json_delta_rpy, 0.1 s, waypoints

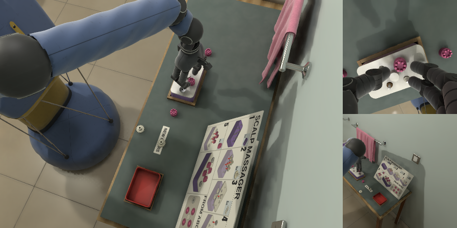R 686 251 112, 0 -1 -100, -26 -96 1, 33, tips 0 -28 176, 15 28 178, -15 27 178. Camera 942 -239 1114, -23 30 -93, 87 48 -5

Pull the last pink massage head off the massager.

{"arm": {"position": {"x": -0.6, "y": -0.4, "z": -7.6}, "rotation": {"roll": -0.1, "pitch": 0.0, "yaw": -0.3}, "grip": 0.15, "thumb": {"thumb_x": 0.0, "thumb_y": 6.2, "thumb_z": -1.4}, "index": {"index_x": 0.0, "index_y": -5.0, "index_z": -1.2}, "middle": {"middle_x": 0.0, "middle_y": -5.8, "middle_z": -1.7}}}
